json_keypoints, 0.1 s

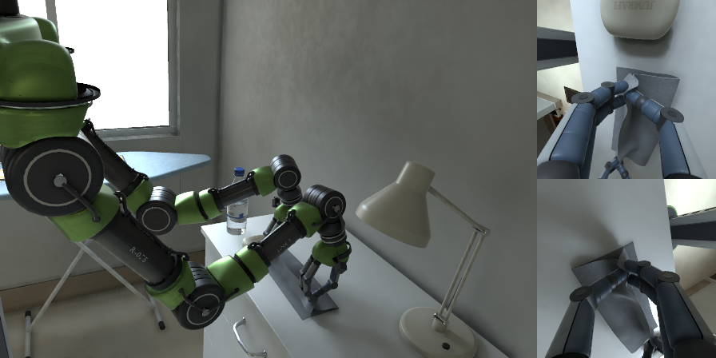R 604 -179 996, -34 0 -94, -91 25 33, 0, tips 0 -8 145, 12 5 147, -12 7 146. L 609 23 998, -33 0 -94, 94 0 -33, 0, tips 0 8 145, 12 -6 146, -12 -7 146. Camera 90 -843 1633, 45 81 -39, 89 -45 8
{"right": {"points": [644.6, -178.9, 1109.4, 613.4, -181.3, 993.1, 595.2, -176.2, 999.6], "thumb": [0.0, -7.7, 145.2], "index": [11.5, 5.0, 146.7], "middle": [-11.5, 6.9, 146.2]}, "left": {"points": [649.0, 23.1, 1110.9, 618.3, 22.8, 994.5, 599.4, 22.8, 1001.1], "thumb": [0.0, 7.6, 144.7], "index": [11.5, -6.0, 146.1], "middle": [-11.5, -7.0, 146.3]}}

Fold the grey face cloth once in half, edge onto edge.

{"right": {"points": [640.7, -179.9, 1095.7, 606.1, -182.5, 980.4, 588.1, -177.5, 987.4], "thumb": [0.0, -0.4, 142.5], "index": [11.5, -1.6, 144.1], "middle": [-11.5, 2.5, 144.6]}, "left": {"points": [645.0, 23.8, 1096.4, 610.7, 23.4, 981.0, 592.1, 23.4, 988.3], "thumb": [0.0, 0.4, 141.4], "index": [11.5, -0.5, 143.8], "middle": [-11.5, -0.9, 143.9]}}
